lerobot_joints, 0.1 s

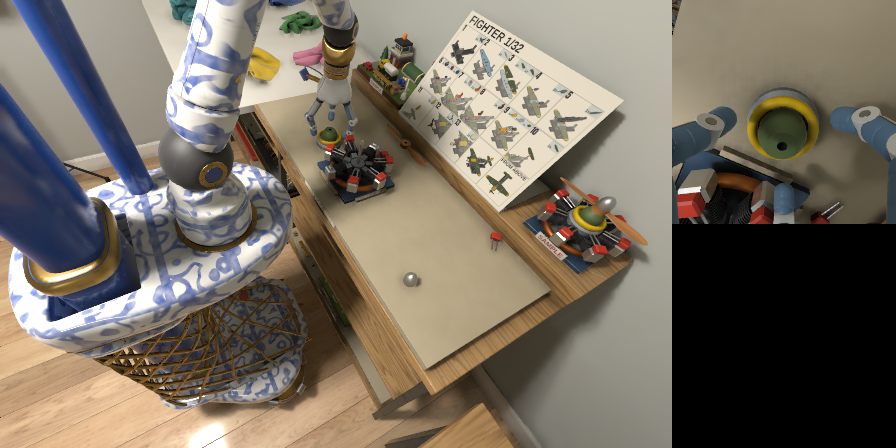R joints -13 22 17 116 -9 43 36, 420 185 914, 0 0 -100, 100 -1 0, 81, tips 0 -49 147, 42 24 147, -42 25 147. Torso joints 518. Base. Camera 36 -443 1451, 36 49 -80, 88 -47 10
{"j1.pos": -13.2, "j2.pos": 22.3, "j3.pos": 16.6, "j4.pos": 115.7, "j5.pos": -9.3, "j6.pos": 43.0, "j7.pos": 35.8, "grip.pos": 57, "thumb_x.pos": 0.0, "thumb_y.pos": -48.9, "thumb_z.pos": 146.5, "index_x.pos": 41.8, "index_y.pos": 24.1, "index_z.pos": 146.8, "middle_x.pos": -42.3, "middle_y.pos": 24.6, "middle_z.pos": 146.7, "t1.pos": 518.5, "forward.pos": 0.0, "left.pos": 0.0, "turn_left.pos": 0.0}

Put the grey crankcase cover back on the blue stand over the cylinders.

{"j1.pos": -13.4, "j2.pos": 23.3, "j3.pos": 16.3, "j4.pos": 116.2, "j5.pos": -9.8, "j6.pos": 41.5, "j7.pos": 36.1, "grip.pos": 57, "thumb_x.pos": 0.0, "thumb_y.pos": -48.6, "thumb_z.pos": 146.5, "index_x.pos": 41.3, "index_y.pos": 24.1, "index_z.pos": 146.8, "middle_x.pos": -41.9, "middle_y.pos": 24.2, "middle_z.pos": 146.7, "t1.pos": 518.4, "forward.pos": -0.1, "left.pos": 0.0, "turn_left.pos": 0.0}
